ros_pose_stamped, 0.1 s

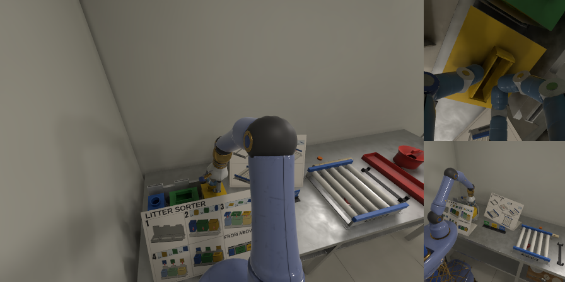R 524 4 165, 6 14 -99, 100 -1 6, 13, tips 0 -21 145, 6 10 141, -5 10 141. Base. Camera 24 131 828, 77 -18 -61, -23 -97 0
pose: {position: {x: 0.5236, y: 0.0044, z: 0.1654}, orientation: {x: -0.709, y: -0.701, z: -0.070, w: 0.029}}
gripper: {position: 0.0128}
thumb: {thumb_x: 0.0000, thumb_y: -0.0207, thumb_z: 0.1448}
index: {index_x: 0.0056, index_y: 0.0097, index_z: 0.1413}
middle: {middle_x: -0.0055, middle_y: 0.0099, middle_z: 0.1407}
base: {forward: 0.0000, left: 0.0000, turn_left: 0.000}

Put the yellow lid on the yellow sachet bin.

pose: {position: {x: 0.5250, y: 0.0030, z: 0.1633}, orientation: {x: -0.709, y: -0.701, z: -0.071, w: 0.029}}
gripper: {position: 0.0000}
thumb: {thumb_x: 0.0000, thumb_y: 0.0003, thumb_z: 0.1346}
index: {index_x: -0.0074, index_y: -0.0048, index_z: 0.1293}
middle: {middle_x: 0.0071, middle_y: -0.0037, middle_z: 0.1300}
